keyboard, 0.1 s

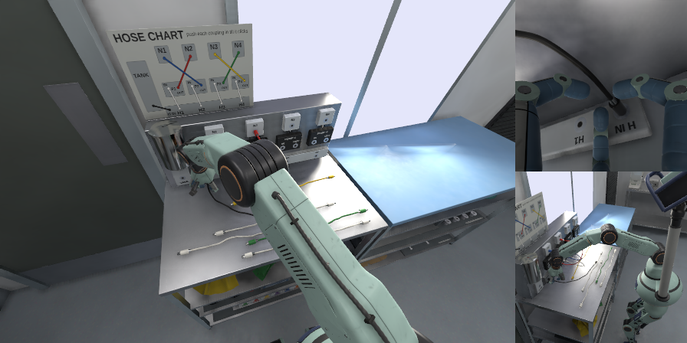R -214 644 560, 0 97 26, -72 -18 67, 28, tips 0 -22 133, 19 11 133, -19 11 133. Base. Head -15 45. Camera 695, 0 71 71, 100 0 0

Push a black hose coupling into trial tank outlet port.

> d3 r18 s7 x1
